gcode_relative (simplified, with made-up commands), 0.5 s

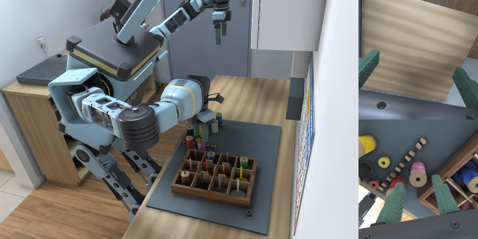R 422 -114 88, 1 -1 -100, 82 -57 1, 40. L 401 344 309, 0 0 -100, 0 100 0, 110. Base. Camera 700 -957 751, -33 77 -55, 94 33 -9

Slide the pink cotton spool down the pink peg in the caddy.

T1 G91 G1 X-0.2 Y0.4 Z-1.9 A0.0 B0.0 C-2.8 S40.4
